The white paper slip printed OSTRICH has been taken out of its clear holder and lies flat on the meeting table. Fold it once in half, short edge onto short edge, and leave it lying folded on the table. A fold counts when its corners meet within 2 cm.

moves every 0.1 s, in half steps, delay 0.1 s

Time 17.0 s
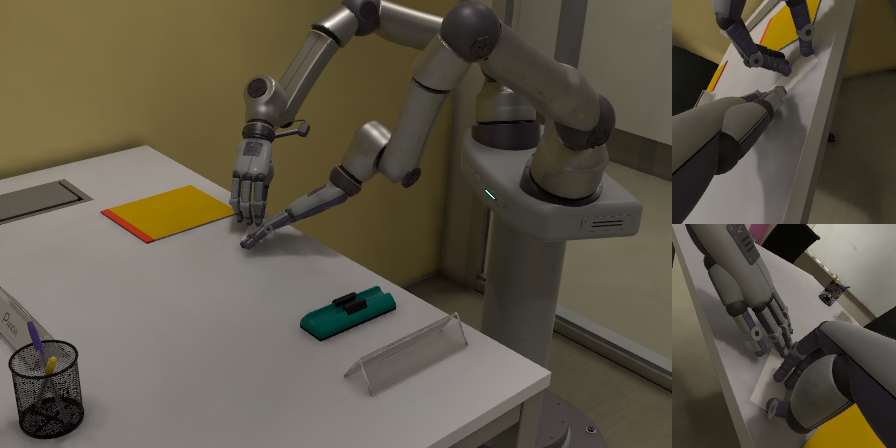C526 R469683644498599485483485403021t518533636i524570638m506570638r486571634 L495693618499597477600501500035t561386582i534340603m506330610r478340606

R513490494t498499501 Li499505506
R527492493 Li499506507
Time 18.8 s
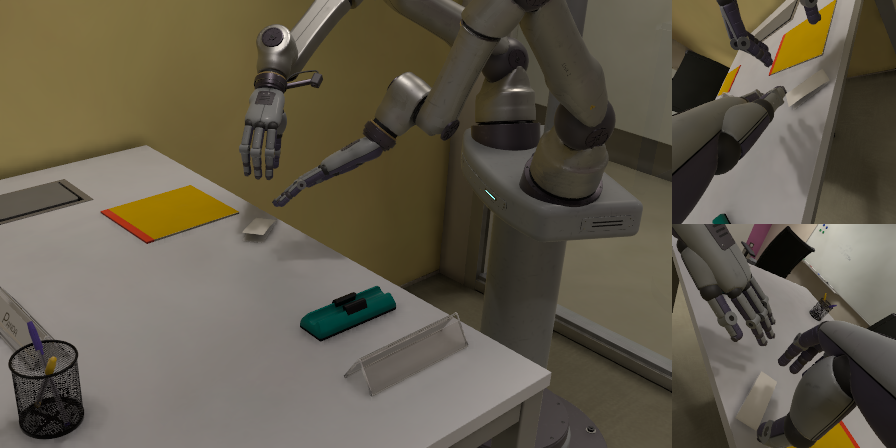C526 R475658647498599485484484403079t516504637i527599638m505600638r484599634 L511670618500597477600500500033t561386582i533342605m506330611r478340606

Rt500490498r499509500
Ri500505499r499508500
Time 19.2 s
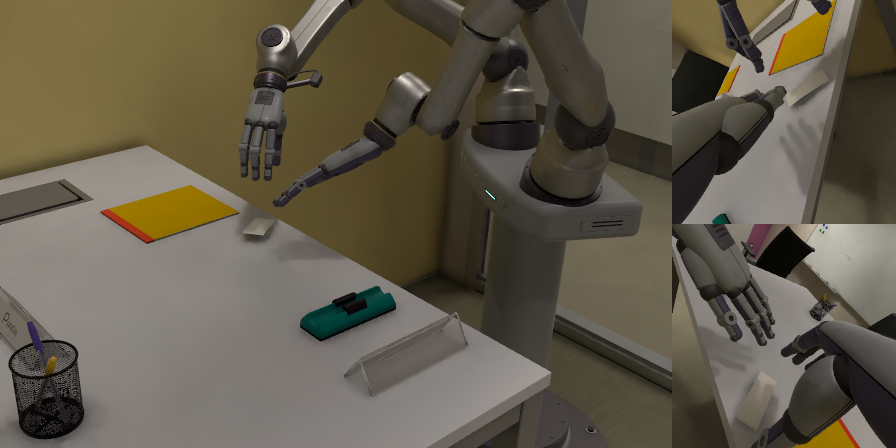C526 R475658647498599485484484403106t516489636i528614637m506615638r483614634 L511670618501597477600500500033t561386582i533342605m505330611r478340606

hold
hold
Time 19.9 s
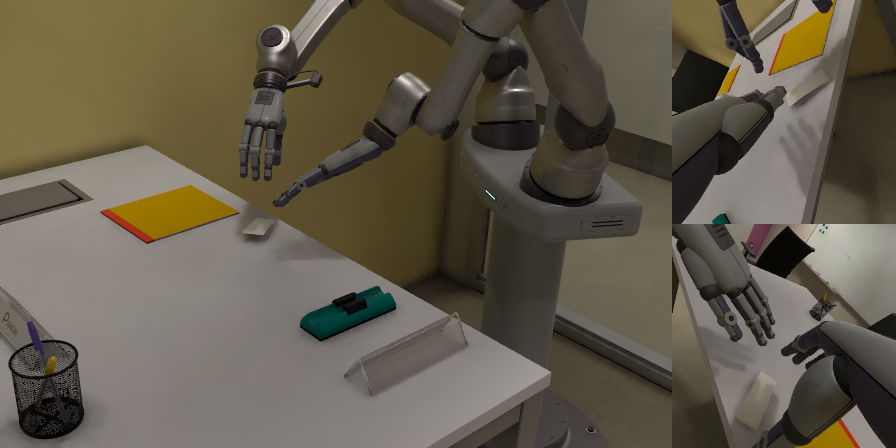C526 R475658647498599485484484403106t516488635i528615637m506615638r482616634 L511670618501597477600500500033t561386582i533342605m505330611r478340606

hold
hold
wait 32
done
